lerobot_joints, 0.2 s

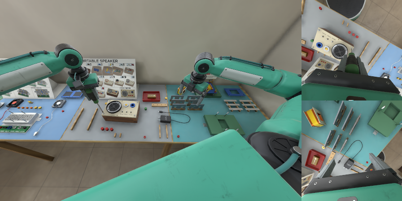R joints 76 79 -73 129 90 -94 -61, 424 -373 185, 0 0 -100, -94 -34 0, 110. L joints 97 35 -90 103 98 -94 -116, 559 127 232, -4 1 -100, 8 100 1, 29. Torso joints 623. Base. Head -20 49. Camera 128 -28 609, 62 -23 -75, -34 -94 0
{"right_j1.pos": 76.4, "right_j2.pos": 79.0, "right_j3.pos": -72.6, "right_j4.pos": 128.6, "right_j5.pos": 90.3, "right_j6.pos": -94.4, "right_j7.pos": -60.6, "right_grip.pos": 100, "left_j1.pos": 96.8, "left_j2.pos": 34.9, "left_j3.pos": -89.6, "left_j4.pos": 102.9, "left_j5.pos": 97.9, "left_j6.pos": -94.1, "left_j7.pos": -116.4, "left_grip.pos": 26, "t1.pos": 622.8, "forward.pos": 0.0, "left.pos": 0.0, "turn_left.pos": 0.0, "pan.pos": -20.1, "tilt.pos": 48.7}

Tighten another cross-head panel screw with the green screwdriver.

{"right_j1.pos": 76.4, "right_j2.pos": 79.0, "right_j3.pos": -72.6, "right_j4.pos": 128.6, "right_j5.pos": 90.3, "right_j6.pos": -94.4, "right_j7.pos": -60.7, "right_grip.pos": 100, "left_j1.pos": 98.0, "left_j2.pos": 35.2, "left_j3.pos": -91.1, "left_j4.pos": 103.2, "left_j5.pos": 98.7, "left_j6.pos": -92.0, "left_j7.pos": -88.1, "left_grip.pos": 0, "t1.pos": 622.3, "forward.pos": 0.1, "left.pos": 0.1, "turn_left.pos": 0.0, "pan.pos": -20.2, "tilt.pos": 48.7}
